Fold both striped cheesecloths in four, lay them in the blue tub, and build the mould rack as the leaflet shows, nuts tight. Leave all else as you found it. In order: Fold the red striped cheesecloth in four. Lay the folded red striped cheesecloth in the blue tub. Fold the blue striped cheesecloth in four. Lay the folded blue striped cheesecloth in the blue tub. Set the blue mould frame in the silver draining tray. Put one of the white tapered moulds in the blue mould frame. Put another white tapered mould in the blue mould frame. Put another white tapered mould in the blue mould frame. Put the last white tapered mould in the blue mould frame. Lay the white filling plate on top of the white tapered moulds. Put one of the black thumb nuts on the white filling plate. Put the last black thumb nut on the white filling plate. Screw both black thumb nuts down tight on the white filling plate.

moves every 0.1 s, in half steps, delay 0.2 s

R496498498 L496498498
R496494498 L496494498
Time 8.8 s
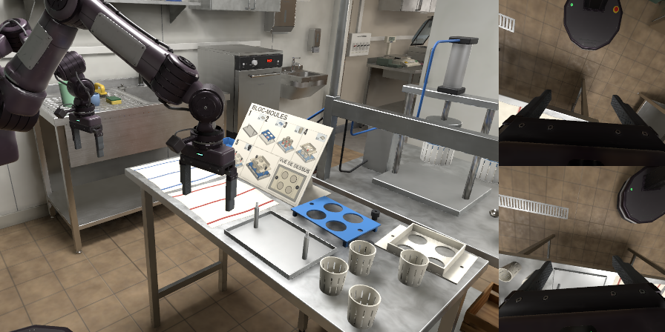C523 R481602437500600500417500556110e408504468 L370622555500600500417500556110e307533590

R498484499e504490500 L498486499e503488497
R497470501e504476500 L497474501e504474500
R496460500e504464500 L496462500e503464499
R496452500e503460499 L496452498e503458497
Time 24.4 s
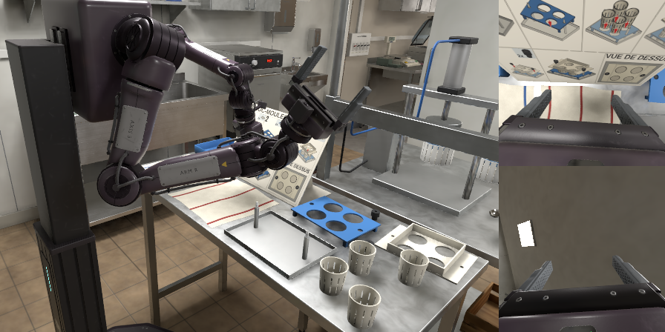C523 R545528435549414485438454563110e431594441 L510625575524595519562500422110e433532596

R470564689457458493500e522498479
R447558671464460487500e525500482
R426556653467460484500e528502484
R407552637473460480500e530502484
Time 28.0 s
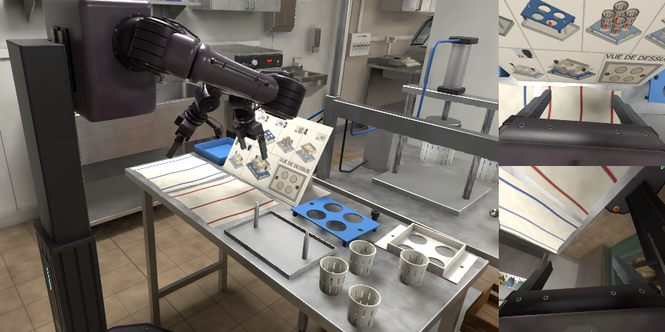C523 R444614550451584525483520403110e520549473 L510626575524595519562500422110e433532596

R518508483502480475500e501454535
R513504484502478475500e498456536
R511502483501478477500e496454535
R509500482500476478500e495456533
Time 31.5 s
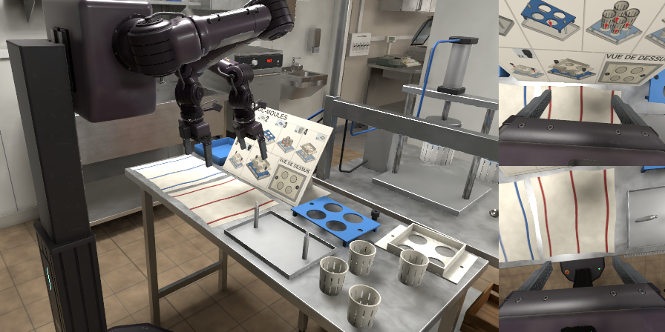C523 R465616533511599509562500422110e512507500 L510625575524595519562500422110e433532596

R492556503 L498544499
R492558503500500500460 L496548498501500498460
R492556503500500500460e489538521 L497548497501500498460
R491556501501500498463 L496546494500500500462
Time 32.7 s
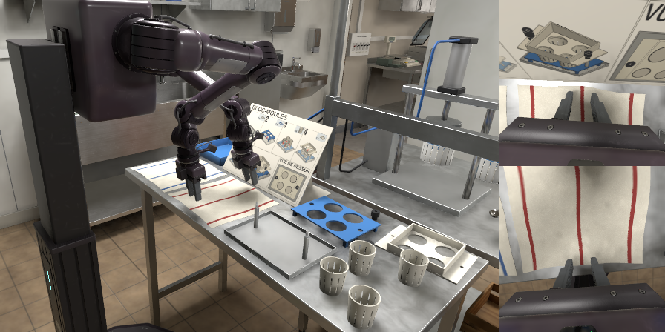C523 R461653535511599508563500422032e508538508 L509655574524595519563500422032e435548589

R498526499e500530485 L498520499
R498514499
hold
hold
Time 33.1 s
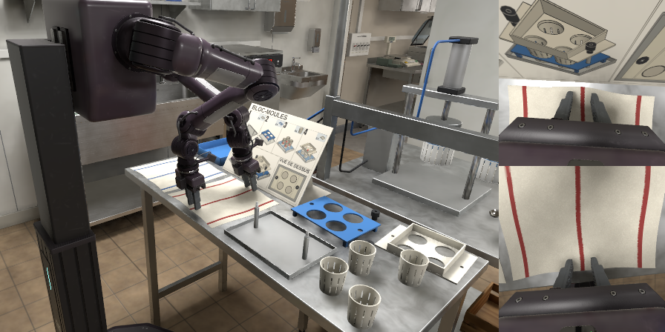C523 R461660535511599508562499421032e508547504 L509660574524595519563500422032e435552586

L497502501
hold
R498502499
hold
R498504499500500500495 L497502501500500500495
L496504500
R497504497500500500490 L496504500500500500490
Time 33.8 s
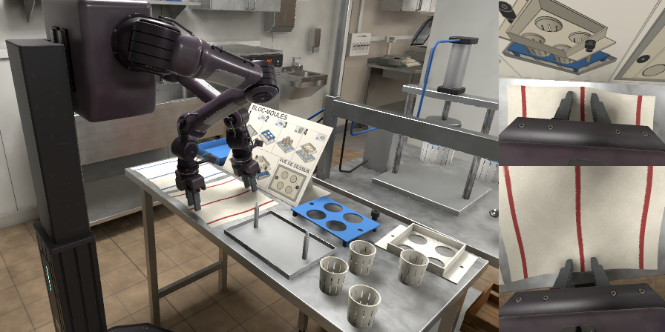C523 R461661535511599508562500421032e508548504 L509660573524595519562500422032e435552586

R498504499 L497502501
R500504500500500500496 L499502502500500500492
L498502499
R499504497500500500495 L496504498500500500496
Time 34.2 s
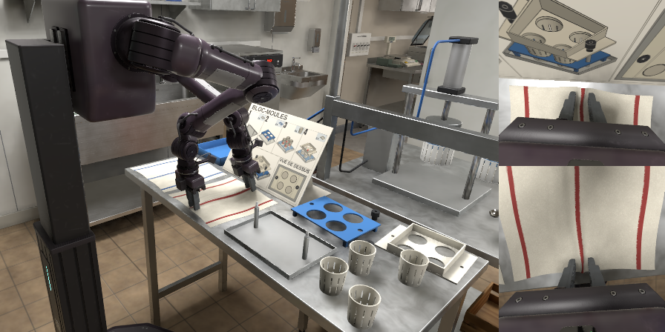C523 R460661535511599509562500421018e508548504 L509660574524595519562500422017e435552586

hold
R500504500498500499493 L497502501500500500493
R499504497498500499493 L497504501500500500493
R497504497500500500495 L496504500500498500495
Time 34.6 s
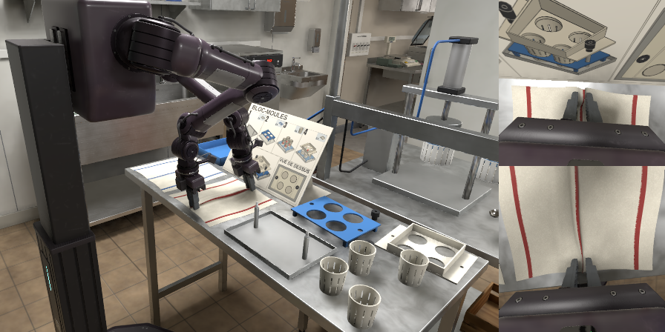C523 R461661535511599508562500421007e508548504 L509660573525595519562500422007e435552586

R498502499 L497502501
R500500500 L499500502
L499498502
hold
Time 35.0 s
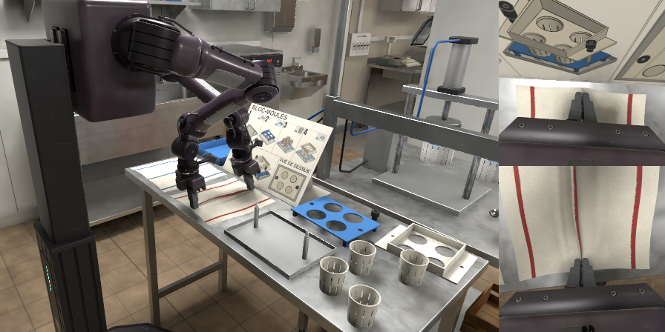C523 R461661535511599508562500421003e508548504 L509660574525595519563500422002e435552586

hold
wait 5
L496498498
hold
hold
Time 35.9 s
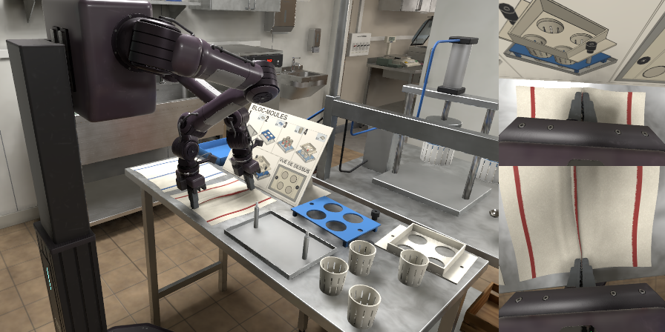C523 R461661535511599508562500421002e508548504 L509660574524595519563500422002e435552586

R503480493 L502478494
R507456488 L507454488500502500500
R511434483 L512432481
R515420478 L514418476
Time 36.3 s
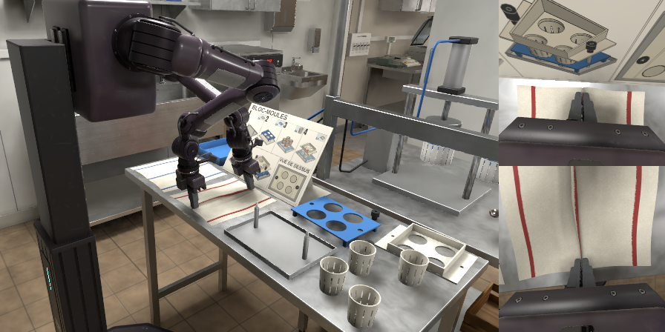C523 R461659535511599508562500421002e509547503 L509659573524595519563500422002e435551587

R516412476500498500500 L517412475
R516410476e527434472 L517412475
R516410476 L517410475
R513420479 L512420481
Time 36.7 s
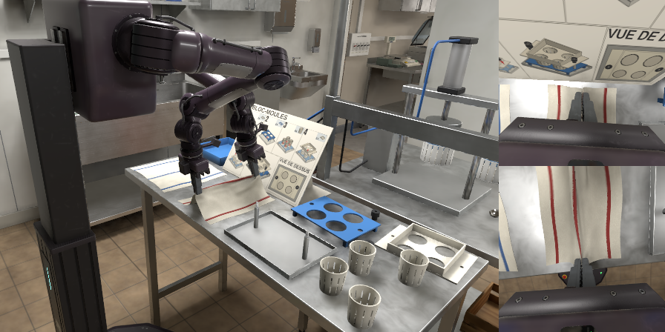C523 R464643531510599509562500422002e515536498 L513642569525595519562500422002e437543589

R496470500 L494472504
R477522525 L476524527e489506515
R465550542501500498500 L463552543
R463554547 L461554547
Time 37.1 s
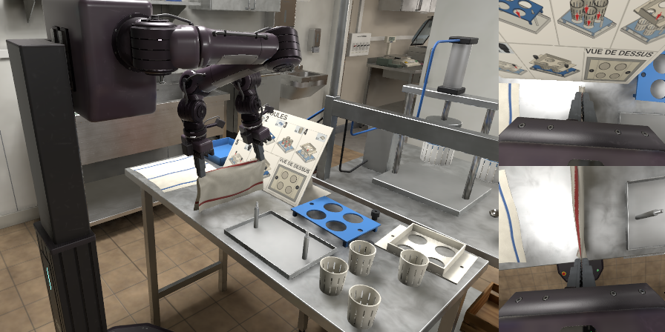C523 R467628527510599509563500422002e518526494 L515627566524595519562500422002e439536589

R463554543 L460554544
R463552541 L463552541
R462552539 L462550539
R462552539 L462550540
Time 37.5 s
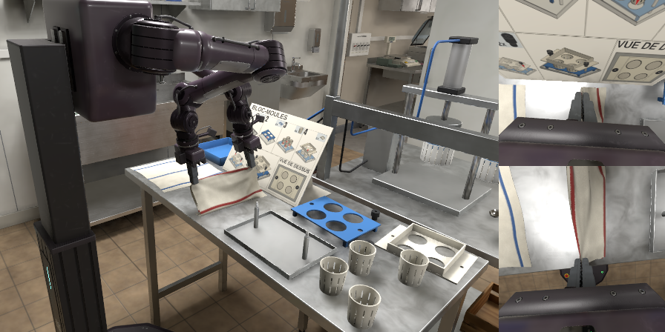C523 R460640537511599509563500422002e511536505 L507639576524595519562500422002e433540595

R463552541e455534536 L463550543
R463548543 L465548544
R467538538 L469540539
R472526532 L474528532
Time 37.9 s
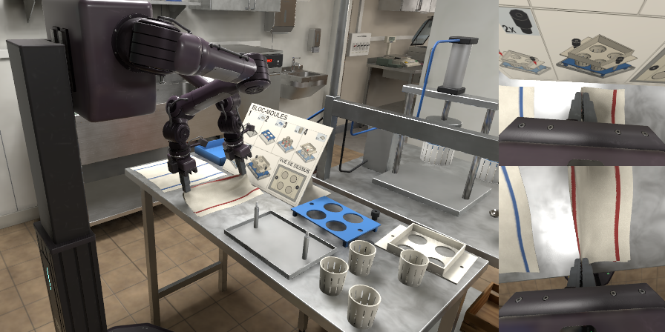C523 R452652546511599509563500422002e501544513 L500651585524595519562500422002e426544601

R476518527e475526507 L477520525
R481514520500500500530e481530499 L479514519502500501530
R491508511e491520496 L487506510
L497502503500500500500
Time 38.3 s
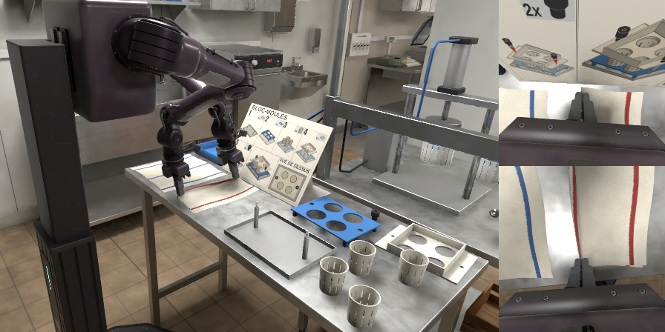C523 R445659554511599509563500422002e493551517 L493658593525595519562500422002e421547604

hold
hold
hold
hold
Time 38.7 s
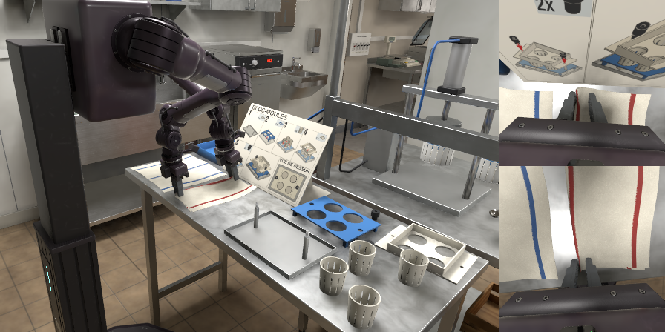C523 R444660556511599509563500422021e491553517 L492660595524595519562500422031e420547604

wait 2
L500498496
R502498494
L500498496
hold
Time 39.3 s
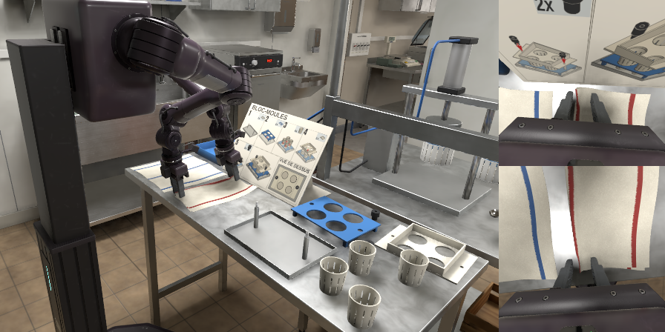C523 R444660556511599509563500422032e491553517 L492659595524595519562500422032e420547604

R499500497
hold
R498496499 L498494499
R497478501 L494476504
R499460502501502503523 L488460508500498500523
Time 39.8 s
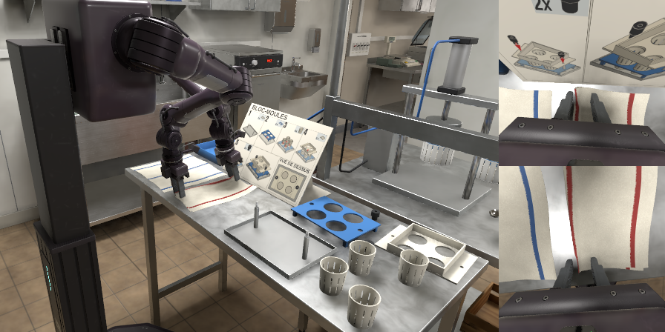C523 R445660556511599509563500422032e491553517 L492659594524595519562500422032e420547604

R509462495500514504500 L484462507496486500500
R519470484501528507500 L486472503491472501500
R528478475501534509500 L487480501488466502500
R534482471501536509500 L486484498488466504500e497498503
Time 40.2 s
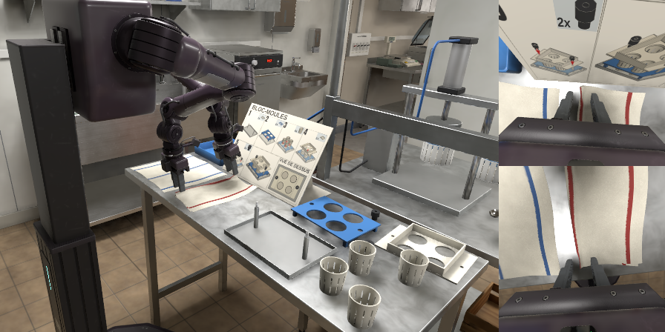C523 R445654556510599509559501419034e494551516 L490653596524595519566499425032e417544608

R535484469501536507500 L486484498488466504500
R535484469501534507500 L486482498488466502500
R534484471499534508500 L482484497488466502500
R533484473499536508500 L482484497488466502500
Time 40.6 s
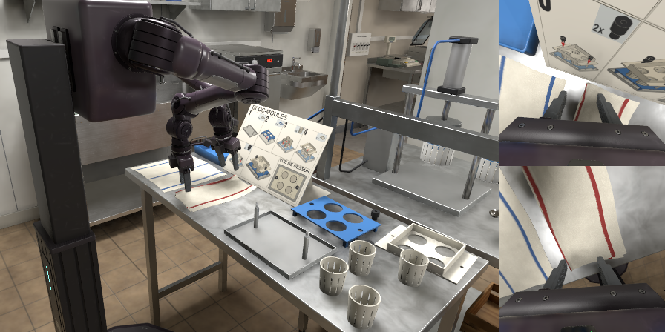C523 R452649551506600507535505406055e504550507 L487649596518597515583494444055e415543609

R534484471501536507500 L482484497488464502500
R534484471501534507500 L484486496488466502500
R534488475501534507500 L483490493488466502500
R534490481501534509500e523490455 L482492491487466501500
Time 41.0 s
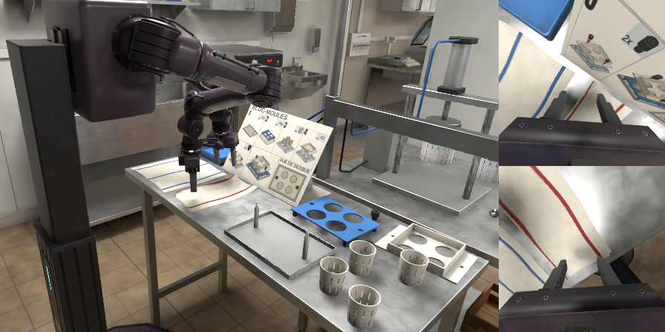C523 R460646544502600507508507401055e512550496 L484646596513599511595491469055e412544611

R532492490501534509500 L484492487487466501500
R532494496500536506500 L484492487488466502500
R530498500500536506500 L481496479488466502500
R531500509501534507500 L477496473488466502500
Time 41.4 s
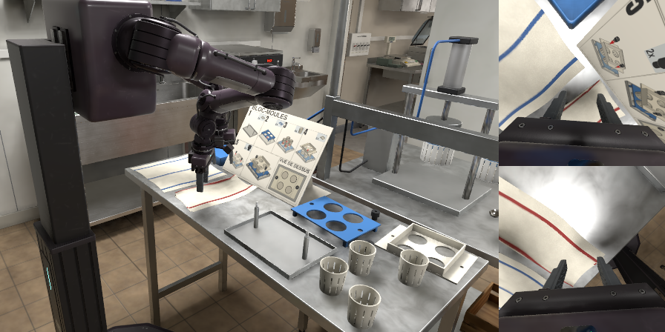C523 R468644541497600508482507402055e517548486 L480644594510599504599490496055e408545612

R530506512501534509500 L476500469488466502500
R529508519501534509500 L476504464488466502500
R529508523501534507500 L477506460488464502500
R530508527501536507500 L476510458487464501500
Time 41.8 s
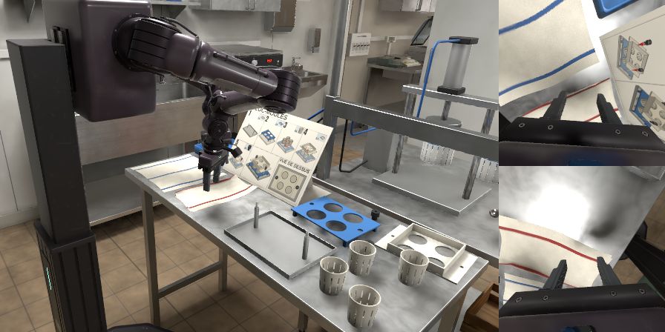C523 R475644542493599509456505411055e519549480 L476644589509600498597492523055e404548613

R529510529501536507500 L475512455487466501500e483516499
R528510531501534507500 L477510456488468502500
R524508525501526507500 L483508463491474501500
R517506518500520504500 L487506473494480500500
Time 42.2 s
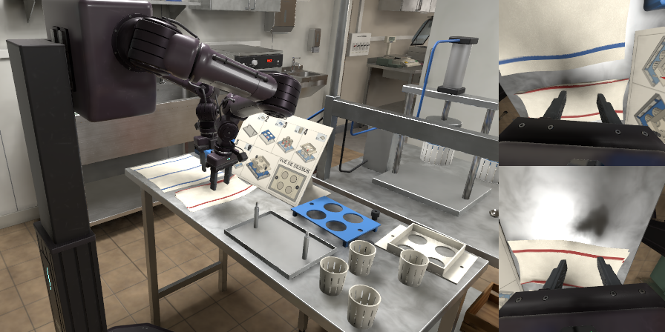C523 R482646548490599512433502426055e518551478 L471646580509599490587497549055e400552613

R508504508 L492504484496488500500
R501500503500504500500 L496500494
R498498499
hold
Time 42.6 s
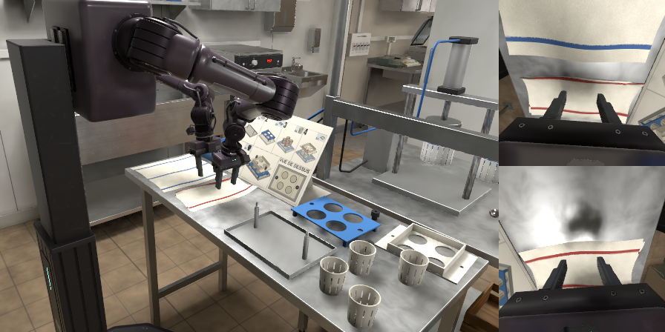C523 R486648553489598513422500437055e518552479 L468648574511599487578500562055e397555612

hold
hold
R498498499 L498500499
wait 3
R501518498 L499520497
R503536499503498499500e494510510 L499540497500498500500
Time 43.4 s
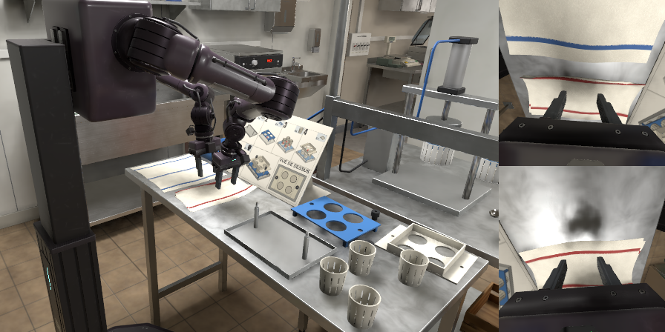C523 R485648553489598513422500438055e518553479 L468648574511599487578500562055e397555612

R501542498 L501544498
R500538500500498500500 L503538499
R499534497 L501534498
R498528499 L498528499
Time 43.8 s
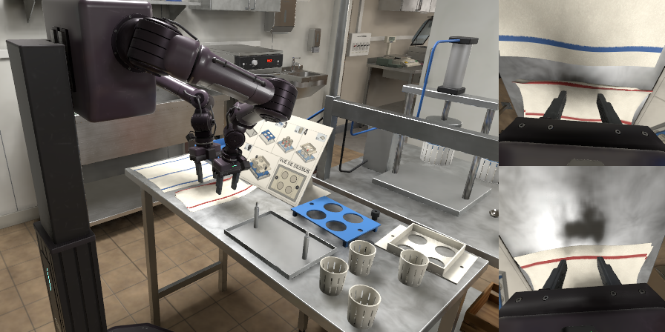C523 R486654553489598514422501437055e517554480 L469655574510599486578500563055e398558611

R498516499 L497516497
hold
hold
L498500499
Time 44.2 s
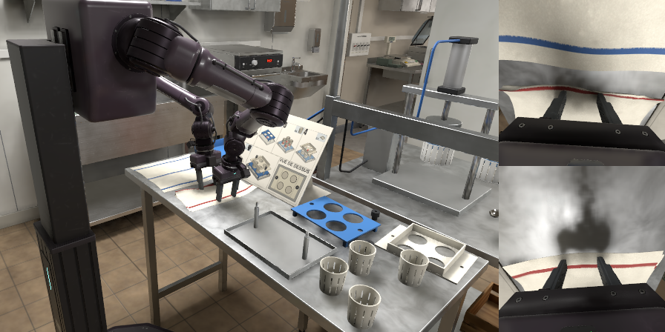C523 R486661553489598513423500436055e515557481 L469661574511599487578500563055e399561609

hold
R499500497 L498502499
R499502497500500500496 L498502499500500500496
R498502499 L499502497
hold
R498502499
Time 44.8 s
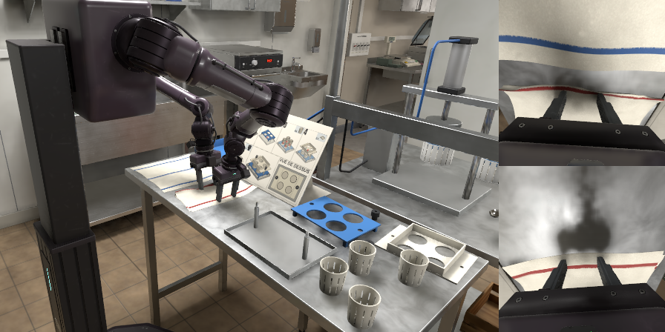C523 R486661553489598514423500436055e515557481 L469661574511599487578500563055e398561609

hold
hold
R498502499500500500496 L499502497500500500496
R499502497 L498502499
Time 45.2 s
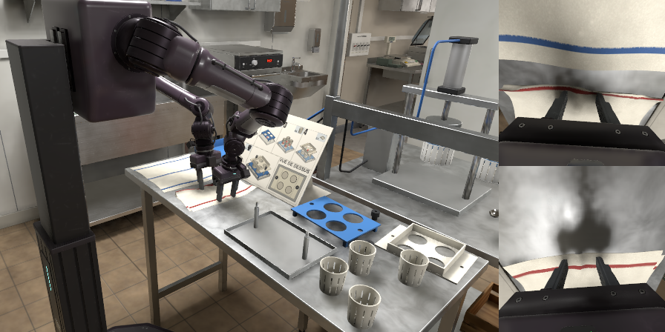C523 R486661553489598514423500436051e515557481 L469661574511599487578500563051e399561609

R500502496500500500496 L497504501500500500495
R499502497 L498502499
R498502499500500500496 L499502497500500500496
L498502499
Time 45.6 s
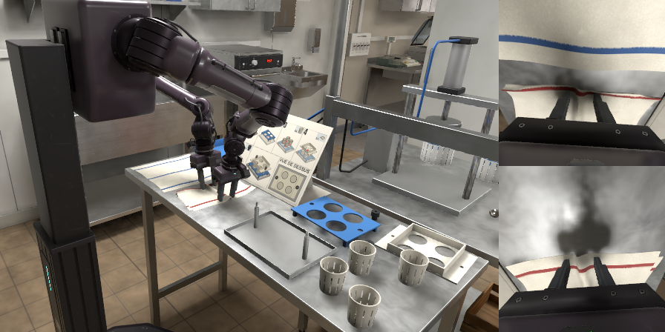C523 R486661553489598514423500436043e515557481 L469661574511599487578500563042e399561609

R501502498500500500495 L497504501500500500496
L498502499
R498502499500500500496 L499502497500500500496
R499502497
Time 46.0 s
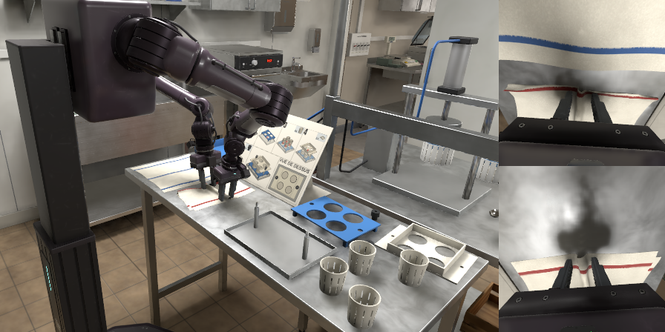C523 R486661553489598514423500436034e515557481 L469661574511599487578500563034e399561609

R500502496500500500496 L498502499500500500495
R499502497
R498502499500500500496 L499502497500500500496
L498502499
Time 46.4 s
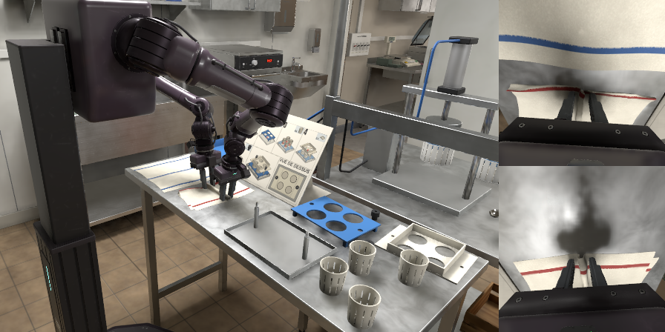C523 R486661553489598514423500436026e515557481 L469661574511599487578500563025e399561609

R499502497500500500495 L497502501500500500496
L498502499
R498502499500500500496 L499502497500500500496
R499502497
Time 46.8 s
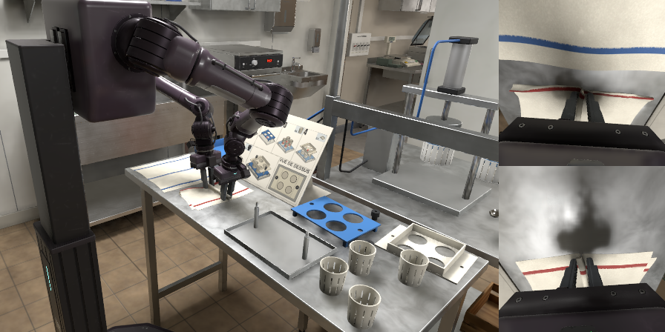C523 R486661553489598514423500436017e515557481 L469661574511599487578500563017e399561609

R500502496500500500493 L496502498500500500493
R499502497500500500493 L496502498500500500493
R498502499 L499502497500500500495
R498500499 L498500499
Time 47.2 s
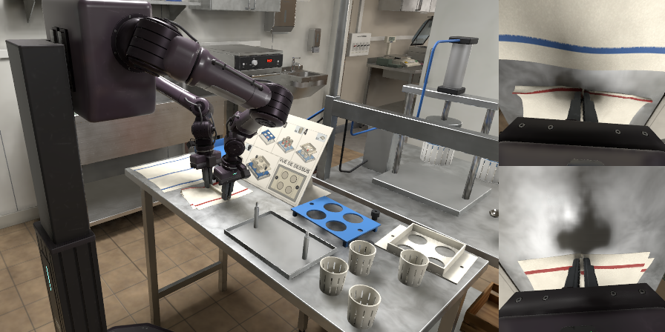C523 R486661553489598514423500436007e515557481 L469661574511599487578500563004e399561609

R499498497 L497498501
hold
hold
hold
hold
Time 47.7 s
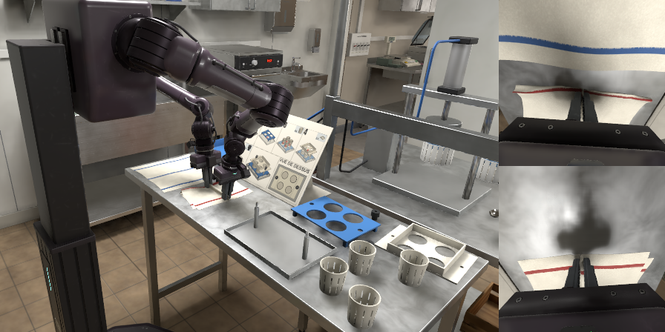C523 R486661553489598514423500436007e515557481 L469661574511598486578500563003e398561609

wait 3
R499500497500500500504
hold
R498498499
hold
